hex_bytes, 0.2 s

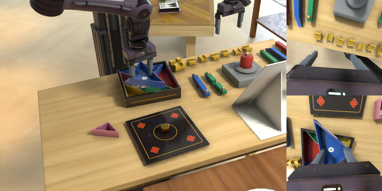R -51 670 1028, 0 100 0, -88 0 -47, 61. L 341 654 1350, 0 100 0, -90 0 -44, 110. Base. Camera 1557, -4 60 80, 100 7 0

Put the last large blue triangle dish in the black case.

71A5BA8137F380198868B8007FC802800800800000800800800
